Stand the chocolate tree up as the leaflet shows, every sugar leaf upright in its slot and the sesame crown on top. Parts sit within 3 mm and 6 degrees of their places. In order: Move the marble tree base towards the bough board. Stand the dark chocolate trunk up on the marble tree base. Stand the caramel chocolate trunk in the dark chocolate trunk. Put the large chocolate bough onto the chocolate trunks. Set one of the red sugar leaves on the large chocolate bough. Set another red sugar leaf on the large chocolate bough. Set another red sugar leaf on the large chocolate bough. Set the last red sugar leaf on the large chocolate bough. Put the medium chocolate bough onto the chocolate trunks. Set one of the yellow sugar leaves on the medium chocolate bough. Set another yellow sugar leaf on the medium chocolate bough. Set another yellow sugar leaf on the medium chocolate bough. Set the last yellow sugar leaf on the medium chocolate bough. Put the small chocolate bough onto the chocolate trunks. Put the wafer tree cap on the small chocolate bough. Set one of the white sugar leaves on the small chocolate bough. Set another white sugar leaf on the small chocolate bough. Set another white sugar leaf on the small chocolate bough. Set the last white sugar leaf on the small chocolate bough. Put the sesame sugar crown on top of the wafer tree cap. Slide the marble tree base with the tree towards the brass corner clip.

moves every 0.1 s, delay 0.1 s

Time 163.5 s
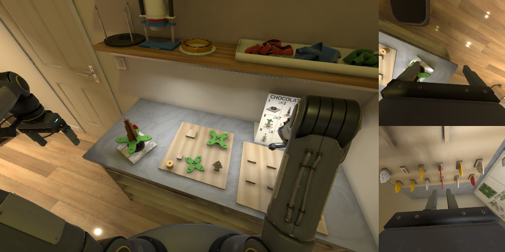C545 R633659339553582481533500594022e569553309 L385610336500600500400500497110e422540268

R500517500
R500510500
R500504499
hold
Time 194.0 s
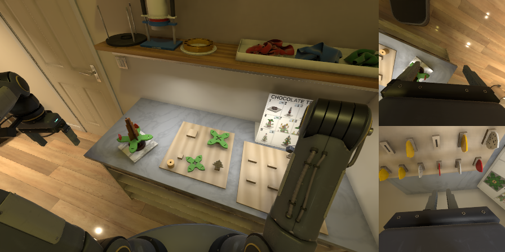C545 R650658335553582481534500594022e576557310 L385610336500600500400500497110e422540268

R499518499
R499511499
R500504498
hold
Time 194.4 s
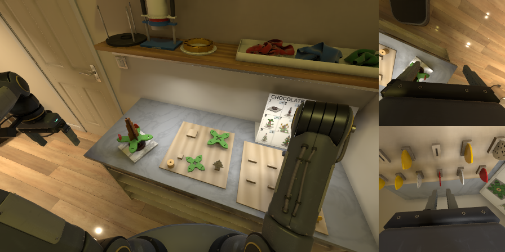C545 R650665335553582481533500594022e576560313 L385610336500600500400500497110e422540268

R500499499
hold
hold
R499502499500500499500
R499504498
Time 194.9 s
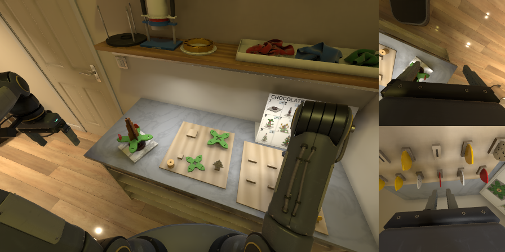C545 R650665335553582481534500594022e576560313 L385610336500600500400500497110e422540268

R499506498
R500505498
R500505499
R499505499
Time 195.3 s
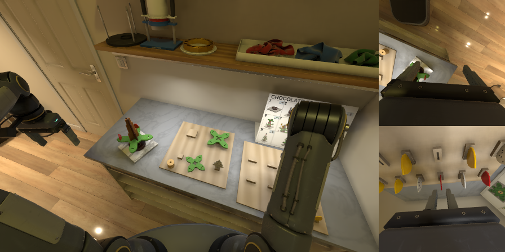C545 R650667334554582481533500594022e575561315 L385610336500600500400500497110e422540268

R499505499
R499505499
R500505499
R500505499
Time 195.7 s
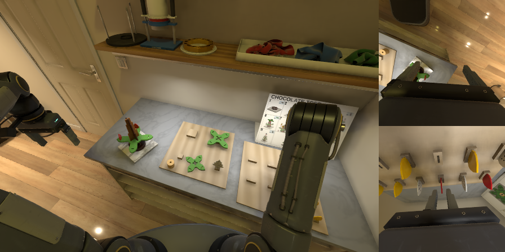C545 R649670334554582481534500594022e575562316 L385610336500600500400500497110e422540268

R500505499
R500505499
R500505499
R500505499
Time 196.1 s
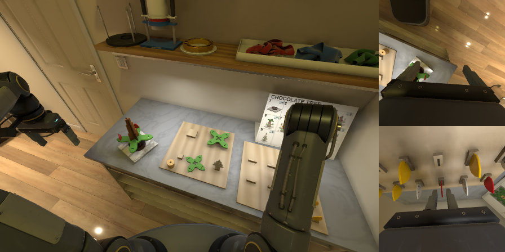C545 R649672334554582481534500594022e575564317 L385610336500600500400500497110e422540268

R500504499
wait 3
R500499499500500500497
R500500499500500500496
R500500500500500500508
hold
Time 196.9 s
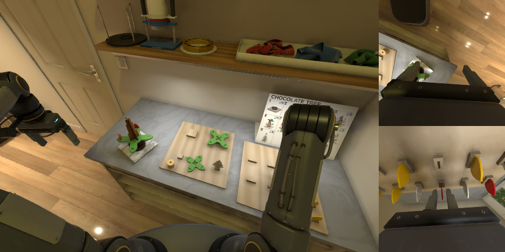C545 R649674334554582481533500594022e575565319 L385610336500600500400500497110e422540268

R500499499
R500499499500500500497
hold
hold
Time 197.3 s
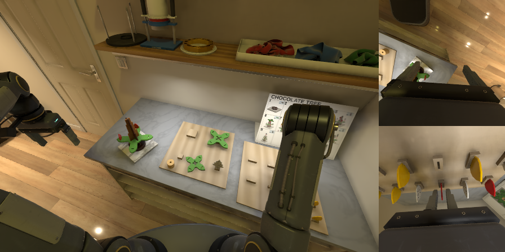C545 R649674334554582480534500594020e575565319 L385610336500600500400500497110e422540268

R500500499500500500497
hold
hold
hold
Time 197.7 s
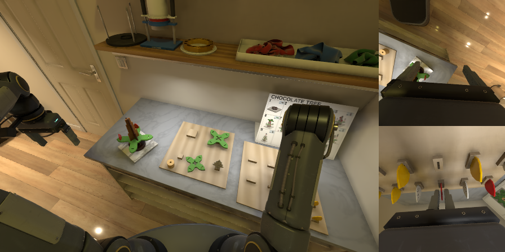C545 R649674334554582480533501594012e575566319 L385610336500600500400500497110e422540268

R500499499501500500497
hold
R500499499500500500497
hold
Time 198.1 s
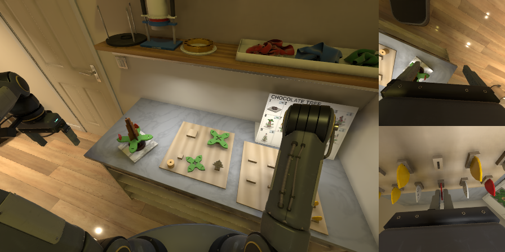C545 R649674334554582481533500594003e575565318 L385610336500600500400500497110e422540268

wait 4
R500499499
R500497499
R500496499
R500495498
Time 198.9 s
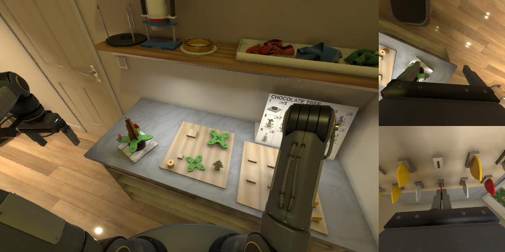C545 R649673334554582481534500594002e575565318 L385610336500600500400500497110e422540268

R500495498
R500494499
R499493499
R499493499
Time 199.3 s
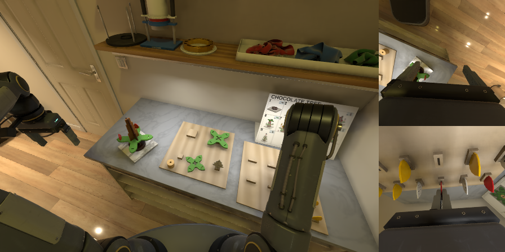C545 R649671334554582481533500594002e575563317 L385610336500600500400500497110e422540268

R500493499
R500493499
R500494500
R500496499
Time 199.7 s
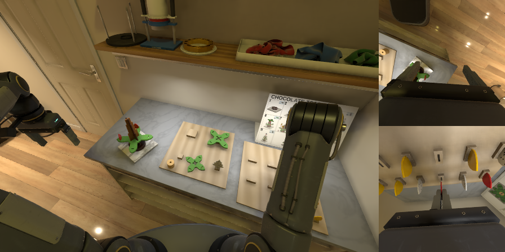C545 R649668334554582481533500594002e575562315 L385610336500600500400500497110e422540268

hold
R500499499
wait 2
R494496501500497500500
R487492503500493500500
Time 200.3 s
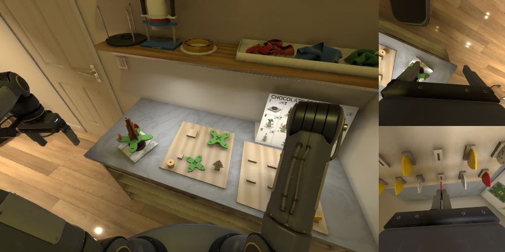C545 R649668334554582481533500594002e574561315 L385610336500600500400500497110e422540268

R478486506500488500500
R473482507500485500500
R468480510500483500500e481477479
R468481510500482500500
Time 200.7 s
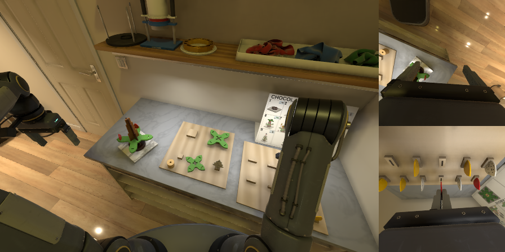C545 R639661337557582491515500599002e567552308 L385610336500600500400500497110e422540268

R468482511500482500500
R469482509500483500500
R468482510500483500500
R467482509500483500500
